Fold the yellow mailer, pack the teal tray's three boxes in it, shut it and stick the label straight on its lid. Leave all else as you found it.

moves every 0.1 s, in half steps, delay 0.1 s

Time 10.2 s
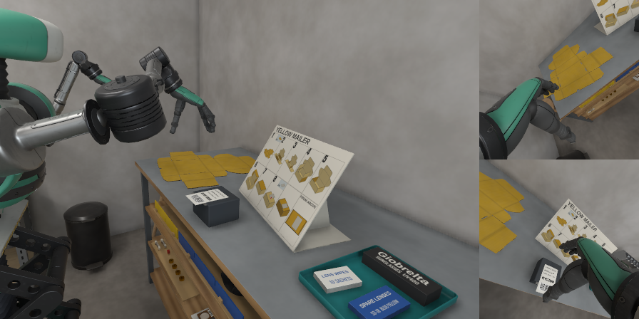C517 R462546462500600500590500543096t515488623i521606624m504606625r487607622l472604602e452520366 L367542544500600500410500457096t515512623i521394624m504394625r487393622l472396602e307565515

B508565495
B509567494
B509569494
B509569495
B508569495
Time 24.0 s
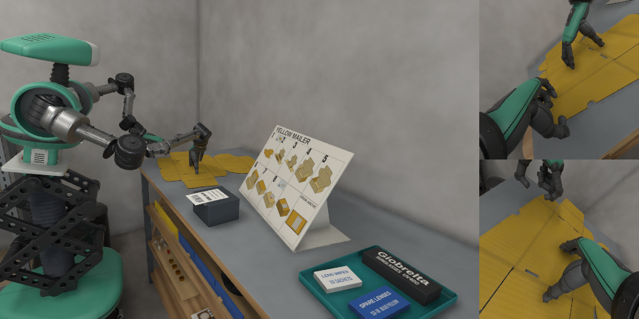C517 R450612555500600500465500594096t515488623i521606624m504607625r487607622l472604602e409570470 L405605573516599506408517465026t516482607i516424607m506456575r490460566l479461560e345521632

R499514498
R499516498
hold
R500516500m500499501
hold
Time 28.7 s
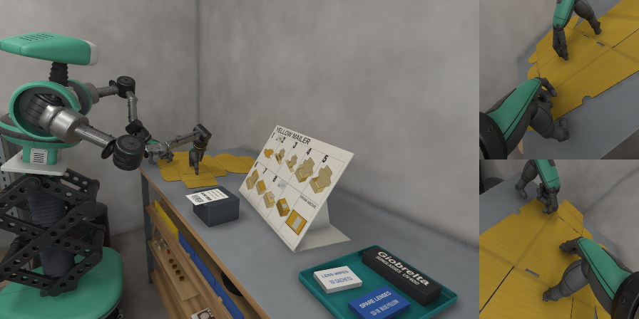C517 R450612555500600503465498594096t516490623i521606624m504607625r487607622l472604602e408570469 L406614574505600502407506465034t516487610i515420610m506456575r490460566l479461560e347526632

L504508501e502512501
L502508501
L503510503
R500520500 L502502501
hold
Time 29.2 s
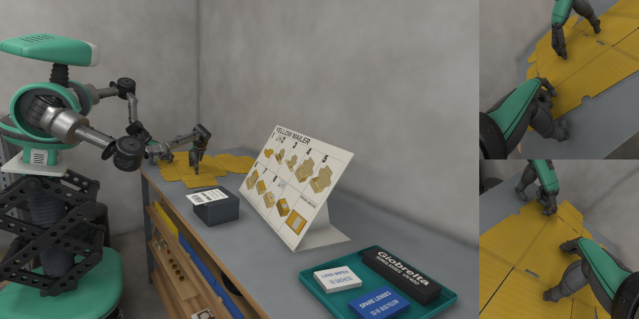C517 R450612555500600503465497594096t515490623i521606624m504606625r487607622l472604602e409571469 L406616574505600502407506465034t515486609i515419610m506456575r490460566l479461560e347527632

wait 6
Rm500500501 L503502503
L505502503
L507502504t499501500
hold
L507504504
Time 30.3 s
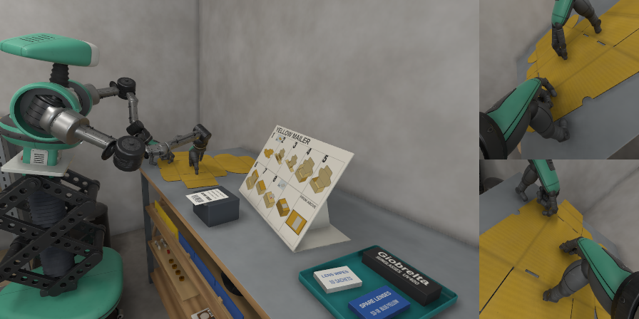C517 R450612555500600503465497594096t516490623i521606624m504606625r487607622l472604602e409571469 L407616574505600502407505465034t515487609i515419610m506456575r490460566l479461560e347527632

hold
L505502503t500499500
L507502502
L507502504
L507502502
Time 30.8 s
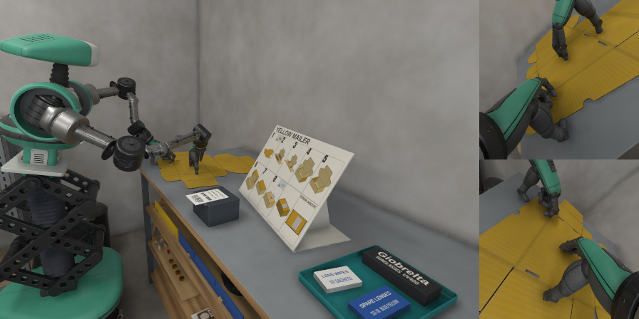C517 R450612555500600503465497594096t516490623i521606624m504606625r487607622l472604602e409571469 L408616575505600502407505465034t515487609i515420610m506456575r490460566l479461560e347527632

L507504504
L507504502
L507502504t501500501
hold
Rm500500501 L509502504
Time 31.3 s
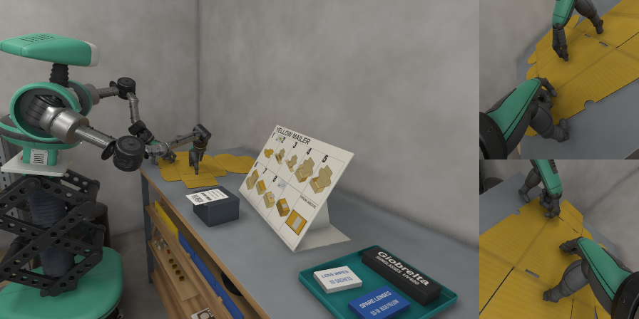C517 R450612555500600503465497594096t515490623i521606624m504606625r487607622l472604602e409571469 L409616575505600502406505465034t515487610i515420610m506456575r490460566l479461560e347527632

Rm500501500 L509504504
L502502501500500500500t501498500
hold
Rm500500501 Lt501498499
Lt501498499
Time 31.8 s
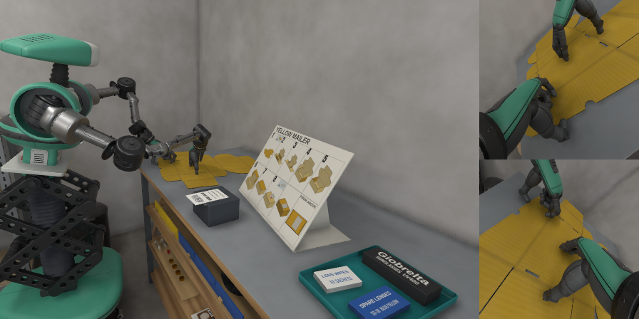C517 R450612555500600502465498594096t515490623i521606624m504606625r487607622l472604602e409571469 L409615575505600502406505465034t516487610i515420610m506456575r490460566l479461560e347527632

hold
hold
hold
hold
Lt501498499
hold
Rm500500502
Lt502498499
hold
hold
hold
Rm500501501
hold
Lt502499499
hold
hold
Lt502499500
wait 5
Rm500501500
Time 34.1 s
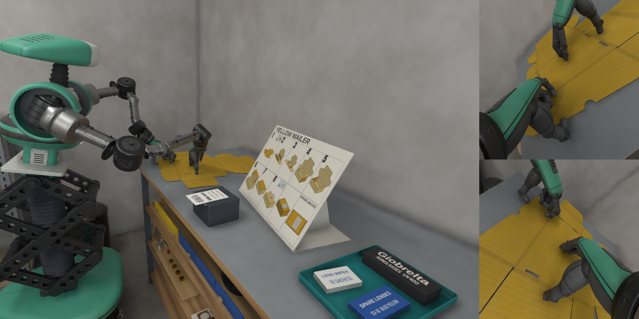C517 R450612555500600503465497594096t515490623i521606624m504606625r487607622l472604602e409571469 L409616575505600502406505465034t518487609i515420610m506456575r490460566l479461560e347527632

hold
Lt501498500
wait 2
L507502502
Rm500501501 L507500502t500498500
L507498502
L507496502
Rm500501502
L506494500t500497499
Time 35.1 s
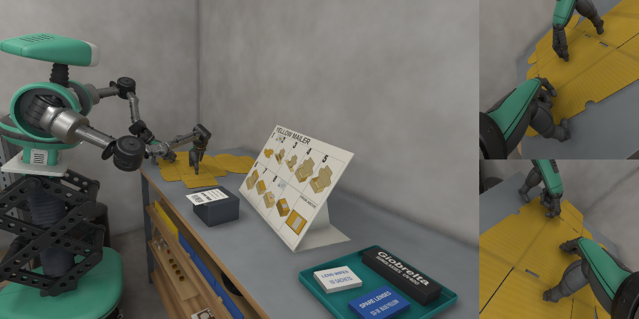C517 R450612555500600502465498594096t515490623i521606624m504606625r487607622l472604602e409571469 L409615575505600502406505465035t518488610i515420610m506456575r490460566l479461560e347527632

L506492500
L507490502t500497498
L507490504
L507488504
L507488502t499499500
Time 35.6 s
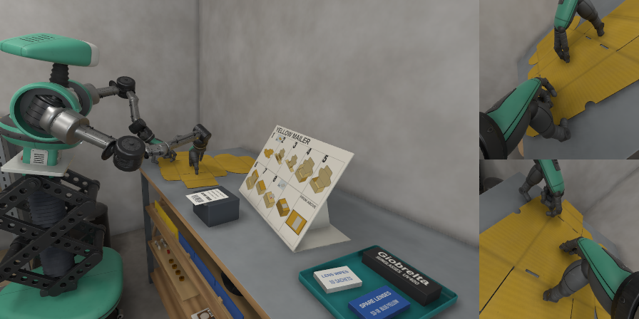C517 R450612555500600503465498594096t516491623i521606624m504608626r487607622l472604602e409571469 L409613575505600502406505465033t517486609i515420610m506456575r490460566l479461560e347526632

L504490501t498501501
Rm499499500 L504492501t498502501
hold
Rm499498500
Rm500498501
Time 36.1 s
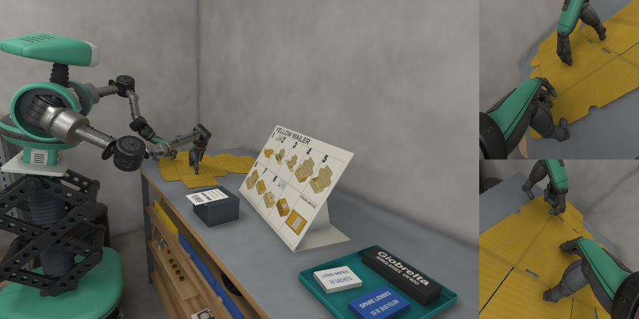C517 R450612555500600503465498594096t516490623i521606624m504608625r487607622l472604602e409571469 L410611576505600502406505465033t516486609i515420610m506456575r490460566l479461560e346524632

hold
R499518498
Rm500497502
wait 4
Rm500496502
hold
hold
hold
Rt499502501
Rm500495502
Rt499502500
hold
Rm501495501
Rt500503501
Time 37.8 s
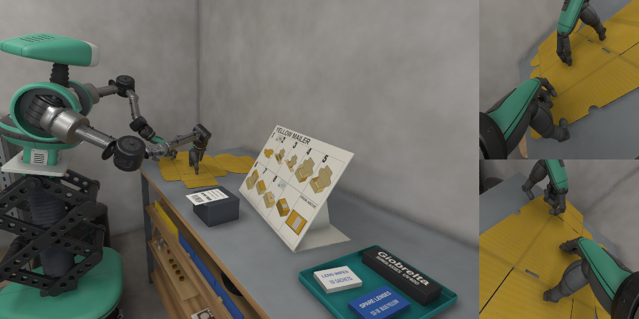C517 R450612556500600503465498594096t515490622i521606624m504607625r487607622l472604602e409571469 L410611576505600502406505465034t515487609i515420610m506456575r490460566l479461560e346524632

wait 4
Rt500502500
Rm500494502
hold
Rt500503501
hold
hold
hold
Rt500502500
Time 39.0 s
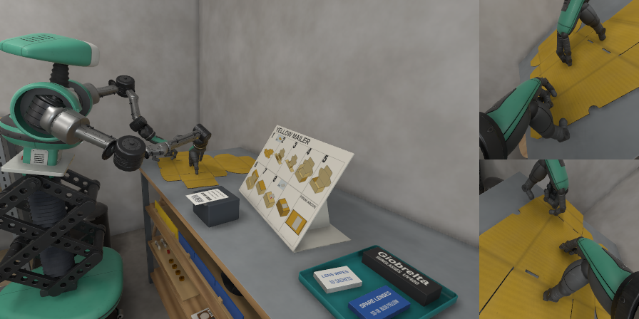C517 R450612556500600502465498594096t515491623i521606624m504607625r487607622l472604602e409571469 L410611576505600502406505465034t515487609i515420610m506456575r490460566l479461560e346524632

Rm501493502
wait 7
Rm501492503
hold
Rt501502501
hold
Rm500493502
hold
R499522496m500493501
R499526496
R501528496
R501528496
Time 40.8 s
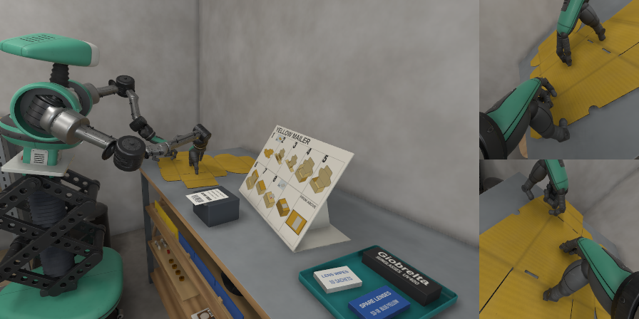C517 R450612556500600503465497594096t515490623i521606624m504606625r487607622l472604602e409571469 L410611576505600502406505465034t515487609i515420610m506456575r490460566l479461560e346524632

R500530494
hold
R500530494m500494502
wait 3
Rm500495502
hold
L501502498
L498504494
L497506490e504512499
L497508488
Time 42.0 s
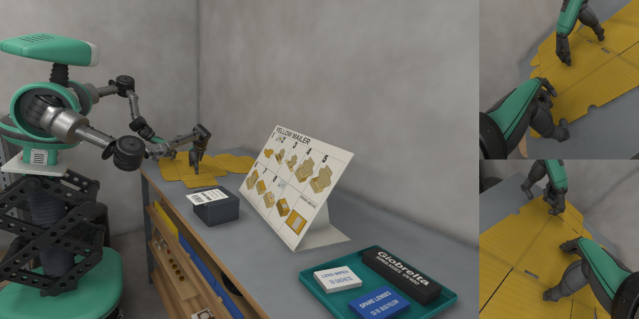C517 R450612556500600503465498594096t515490623i521606624m504606625r487607622l472604602e409571469 L410611575505600502406505465034t515487609i515420610m506456575r490460566l479461560e347525632

L497512488e506520500
R501532496 L497514488
L500514492e503524503
Rt501502500 L500510494
Rm500496502 L499510498
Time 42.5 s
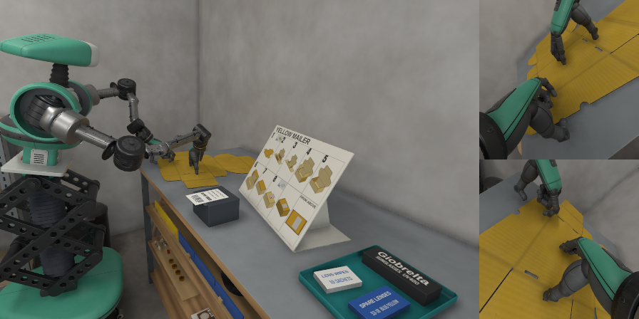C517 R450612556500600503465498594096t516490623i521606624m504606625r487607622l472604602e409571470 L408613572505600502406505465034t515487609i515420610m506456575r490460566l479461560e348529632

R500530494 L502506499
Rm500496503
hold
R499532496
R499532496m500495502
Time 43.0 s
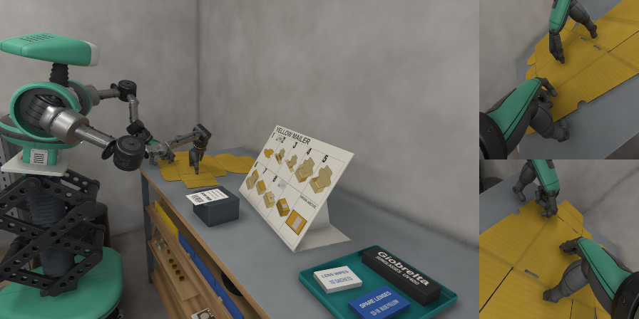C517 R450612556500600503465497594096t516491622i521606624m504607626r487607622l472604602e409571469 L408614571505600502406505465034t515487609i515420610m506456575r490460566l479461560e348530632

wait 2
L505502503
L507502502
L507502504
Rt500502500 L507502502498500501500
Rm499496501 L507502502
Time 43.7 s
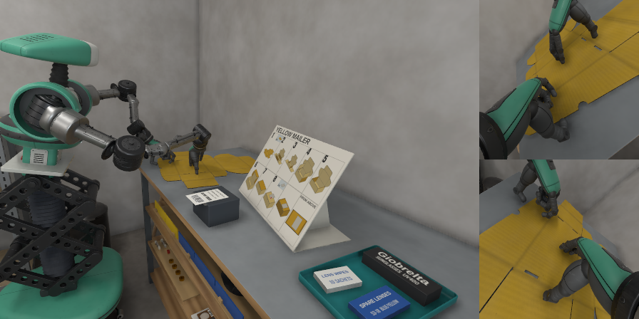C517 R450612556500600503465497594096t516490622i521606624m504606626r487607622l472604602e409571469 L409614572505600502406505465034t515487609i515420610m506456575r490460566l479461560e348530632

L509502502
Rt500502501
L507500502
L507502504
Rm500496502 L507502504
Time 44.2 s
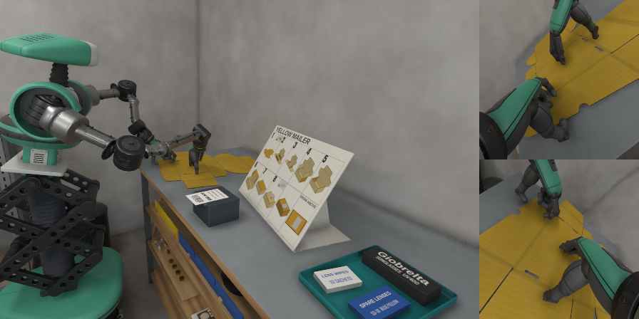C517 R450612556500600503465498594096t515490622i521606624m504606625r487607622l472604602e409571469 L410614572505600501407505465034t515487609i515420610m506456575r490460566l479461560e348530632

L507502504
L509502502
L507502502
L504502501
hold
hold
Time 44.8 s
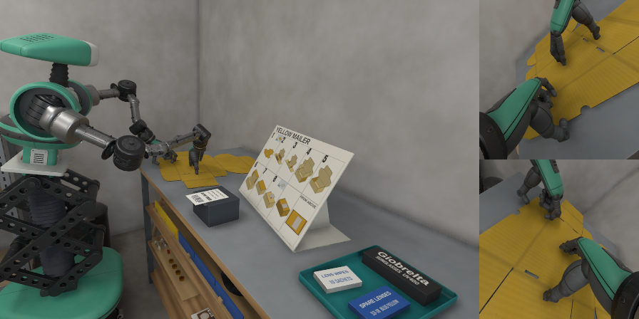C517 R450612556501600503465498594096t515490623i521606624m504606625r487607622l472604602e409571469 L411614573505600501407505465034t515487609i515420610m506456575r490460566l479461560e348530632

Rm500497502
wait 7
L502500501
L502486506
Rt501502500 L500470515
Rm500497503 L498450523
L493434531e455470526
L492426533501500502500
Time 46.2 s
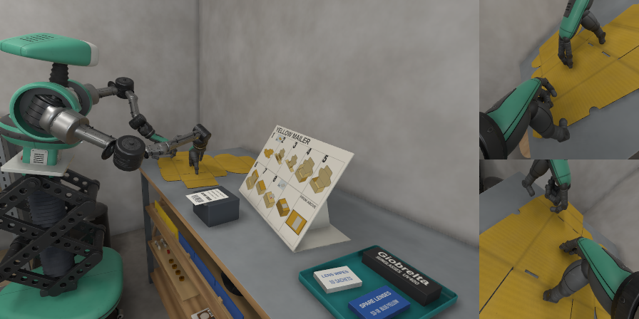C517 R450612556501600503465498594096t516491622i521606624m504607625r487607622l472604602e409571469 L410606576505600501407505465034t515487609i515420610m506456575r490460566l479461560e344527634

L492428533
L496438526
L497458519
Rm500496501 L499478511
hold
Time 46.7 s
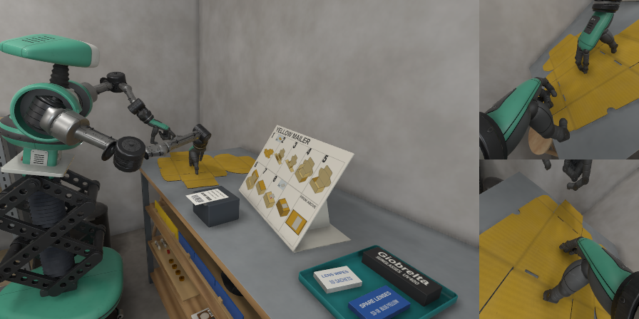C517 R450612556500600503465497594096t515491622i521606624m504607626r487607622l472604602e409572469 L407591582505600501406505465034t515487609i515420610m506456575r490460566l479461560e333520639

hold
hold
R499530496m499496502
hold
L507504502
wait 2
